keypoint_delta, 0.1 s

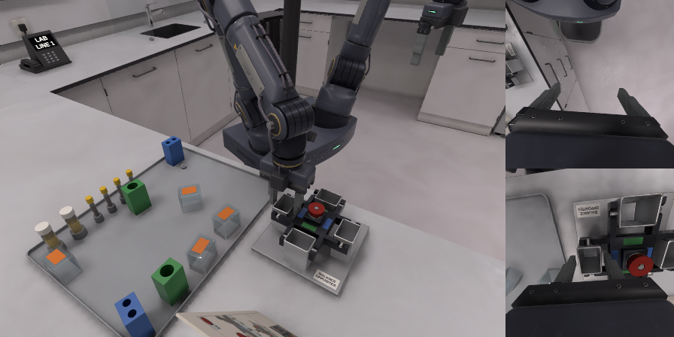R 64 490 486, 0 100 0, 83 0 -56, 52. L 446 246 767, 0 100 0, 80 0 60, 110. Base. Camera 1471, -2 62 78, 100 2 0

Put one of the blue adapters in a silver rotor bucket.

R501496500 L500500500500500500500500500 B500500500
